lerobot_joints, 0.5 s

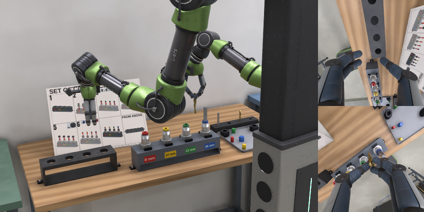R joints -18 4 112 17 -84 149, 496 -64 1082, 0 -8 -100, -63 -77 6, 1, tips 0 -10 145, 12 12 148, -12 5 145. L joints 23 12 98 28 -81 137, 559 368 1057, -1 0 -100, 92 -39 -1, 41, tips 0 29 145, 12 -28 147, -12 -29 147. Torso joints 821. Base. Camera -957 954 1690, 81 -47 -35, -51 -86 -3
{"right_j1.pos": -17.9, "right_j2.pos": 4.1, "right_j3.pos": 112.3, "right_j4.pos": 16.9, "right_j5.pos": -83.8, "right_j6.pos": 149.0, "right_grip.pos": 1, "right_thumb_x.pos": 0.0, "right_thumb_y.pos": -9.8, "right_thumb_z.pos": 144.9, "right_index_x.pos": 11.5, "right_index_y.pos": 11.6, "right_index_z.pos": 147.6, "right_middle_x.pos": -11.5, "right_middle_y.pos": 4.6, "right_middle_z.pos": 144.8, "left_j1.pos": 22.9, "left_j2.pos": 11.6, "left_j3.pos": 97.8, "left_j4.pos": 27.8, "left_j5.pos": -80.6, "left_j6.pos": 136.8, "left_grip.pos": 32, "left_thumb_x.pos": 0.0, "left_thumb_y.pos": 29.3, "left_thumb_z.pos": 145.0, "left_index_x.pos": 11.5, "left_index_y.pos": -28.3, "left_index_z.pos": 146.8, "left_middle_x.pos": -11.5, "left_middle_y.pos": -28.7, "left_middle_z.pos": 146.6, "t1.pos": 821.0, "forward.pos": 0.0, "left.pos": 0.0, "turn_left.pos": 0.0}

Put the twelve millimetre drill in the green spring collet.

{"right_j1.pos": -25.9, "right_j2.pos": 4.3, "right_j3.pos": 107.9, "right_j4.pos": 15.1, "right_j5.pos": -78.6, "right_j6.pos": 152.3, "right_grip.pos": 0, "right_thumb_x.pos": 0.0, "right_thumb_y.pos": -4.9, "right_thumb_z.pos": 142.9, "right_index_x.pos": 11.5, "right_index_y.pos": 1.8, "right_index_z.pos": 143.7, "right_middle_x.pos": -11.5, "right_middle_y.pos": 5.2, "right_middle_z.pos": 144.8, "left_j1.pos": 22.9, "left_j2.pos": 11.6, "left_j3.pos": 97.8, "left_j4.pos": 27.8, "left_j5.pos": -80.6, "left_j6.pos": 136.8, "left_grip.pos": 33, "left_thumb_x.pos": 0.0, "left_thumb_y.pos": 29.4, "left_thumb_z.pos": 145.0, "left_index_x.pos": 11.5, "left_index_y.pos": -28.6, "left_index_z.pos": 146.9, "left_middle_x.pos": -11.5, "left_middle_y.pos": -29.7, "left_middle_z.pos": 146.5, "t1.pos": 821.0, "forward.pos": -0.1, "left.pos": -0.1, "turn_left.pos": 0.0}
